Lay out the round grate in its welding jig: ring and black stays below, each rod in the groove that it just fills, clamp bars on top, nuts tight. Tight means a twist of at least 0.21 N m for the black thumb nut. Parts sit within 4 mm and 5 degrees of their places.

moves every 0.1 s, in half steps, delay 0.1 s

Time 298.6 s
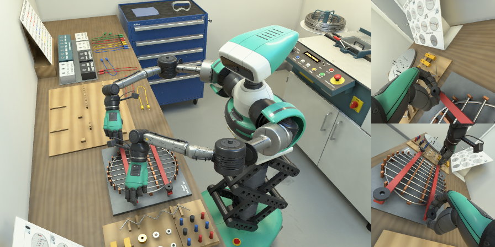C539 R430728498501600501505501400022t516529624i523566625m506566625r490541560l479539554e480682581 L456727421500600500518500598022t515471624i524434625m506435624r490460560l479461554e535666412

R500498500498592501500r500501498l500501498 L502498499500594500500
R500498500498590500500 L502498500500590500500e565504449
R500498500498588500500 L500498500502590500500r499499498l500499498
R500498500498590500500r500501498l500501499e498486491 L502498500502590500500
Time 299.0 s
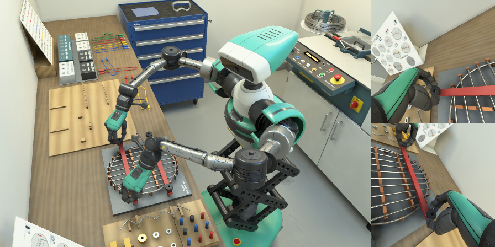C539 R431728498500600500435500424022t516529624i523566625m506566625r490541557l479540552e484674592 L456727421501600500581499558022t515471624i524434625m507435624r490459557l479459552e552666397

R500498500498592500500 L502498500501592502500
R500498500500594500500 L502498500501596502500t500486496r500498499l500499499
R500498500500592500500 L502496500501594502500e524518485
R498498501500590500500 L500496500501588502500
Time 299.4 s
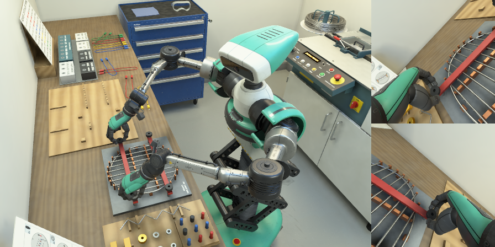C539 R431728498500600500404500473022t515529624i523566625m506566625r490542556l478541551e482673588 L457727421501600500600499502022t515470624i524433625m506434625r490458556l478458551e559669393

R500498502500588500500 L500496502500586502500
R500498502500590498500e486488419 L500496502500590502500e474550506
R500498502500592498500e490484411 L500496502502594500500e459560517
R500498502502598500500 L502496500502598500500
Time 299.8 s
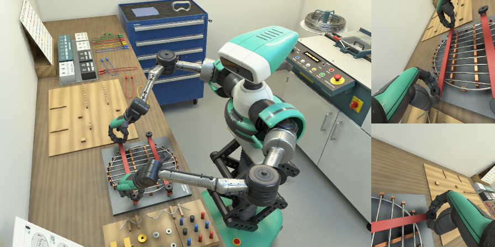C539 R431728498500600499407501538022t515529624i523565625m506566625r490542556l478541551e479672573 L457727421500600499581499441022t515470624i524433625m506434625r490457556l478458550e558676393

R501498502500604498500t500511497i500495499m500495498r499501500e499502399 L501496502500604500500t500489497i499507498m500505498
R501500502500602498500t500504499i500498500m500498499r500501500e510484402 L501496502500604500500t500496499i500503499m500502499
R501498502500596500500t501500500i500501500m500501500r500499500e515484407 L501496502500598500500t501500500i500499500m500499500
Rt501500500r500499500 L501496502500552500500t501501500
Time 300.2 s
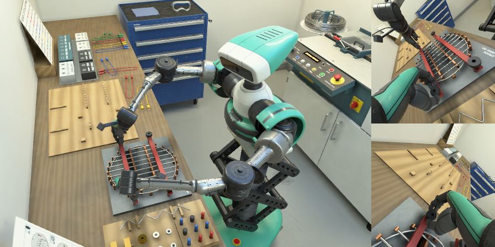C539 R430728498500600500458500591023t515527624i524565625m506566625r490543556l478541551e479670553 L456727421500600500519500402023t514471624i524433625m506434625r490457556l478458550e542682403

R502498500500478500500t501500500i500502500m500502500e504470511 L501496502498480500500t501501500i500498500m500498500
R503498503500424500500t500499500i500503500m500502500 L504498501498426500500t500501500i500497500m500498500
R503496503502402500500t500495500i500505500m500505500 L506498501498402500500t500504499i500495500m500495500
R504498501500394500500t499493500i500506500m500505500r500498503l501498502 L501498502500392500500t500507499i500495500m500495500r500501502l500501501e591490437
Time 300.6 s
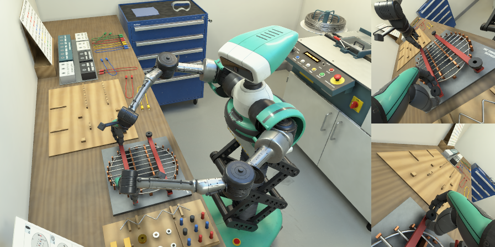C539 R430728498500600500433500574029t516525624i524569625m506569625r490542556l478541551e480664557 L457727421501600499547499412029t515474624i524430625m506431625r490457556l478458550e547682399

R500498502500396500500m500504500r500499506l500498505 L500498502501394502500t500506500r500502506l501502505
R500500502500400500500t500497500r500499505 L500500502501400502500r500502505l501503505
R500500500500404500500i500501500e512502589 L500500502500404502500r500502507l501502506
R500498498500406502500m500501500r500500502l501500502 L500498502500408502500l500500503
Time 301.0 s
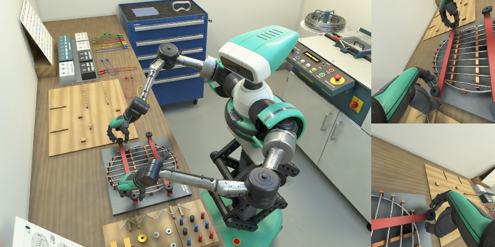C539 R430729498501600501401501510038t515520624i524573625m506573625r490540562l478539556e481663576 L457727421501600500595499468039t514480624i524426625m506427625r490459561l479461556e560678392

R500496498498404501500r500500502 L500498502500408502500m500499500r500501504l500500503
R500498500498402500500r500500502l501500502 L500500500500404500500
R500498502498402500500i500501500r500500502l500500502e514522553 L498500500500402500500l500500502
R498498500498406501500r500500502 L498500500498408501500r500500501
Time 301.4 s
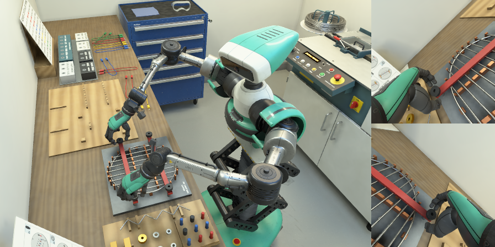C539 R431728498501600501413501451039t515520624i524573625m506574625r490540564l479539557e483666587 L457727421501600501596499528039t515480624i524426625m506426625r490460565l478461558e559674393

R498496500498412501500r500500502l500500502 L498498500498412501500
R498498500498414501500 L500500500498414500500
R499498498498414501500e487556487 L500500500499416498500l501500500
R498498500500414500500t500503500i500498500m500498500e482566469 L500500500499414498500t500497500i500502500m500502500e434492553
